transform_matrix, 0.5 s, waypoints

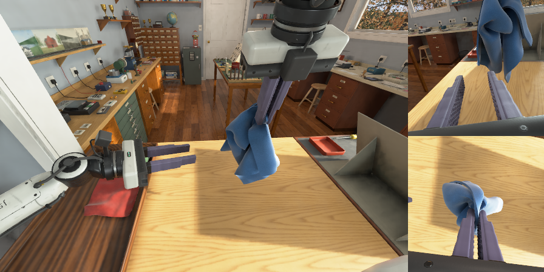R 383 -269 370, 27 -17 -95, -33 -94 7, 6. L 475 -115 236, 3 -98 -18, -100 -3 0, 40. Base. Head -22 36. Camera 151 -33 538, 75 -30 -59, -38 -93 0
right matrix: 0.905 -0.332 0.267 0.383 -0.296 -0.941 -0.166 -0.269 0.307 0.071 -0.949 0.370; gripper: 0.006
left matrix: 0.005 -1.000 0.030 0.475 -0.177 -0.030 -0.984 -0.115 0.984 -0.001 -0.177 0.236; gripper: 0.040
base: 0.000 0.000 0.000
head: -0.385 0.627

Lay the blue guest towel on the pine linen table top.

right matrix: 0.903 -0.335 0.268 0.383 -0.299 -0.940 -0.167 -0.269 0.307 0.071 -0.949 0.370; gripper: 0.004
left matrix: 0.000 -1.000 0.022 0.472 -0.144 -0.022 -0.989 -0.158 0.990 -0.003 -0.144 0.236; gripper: 0.032
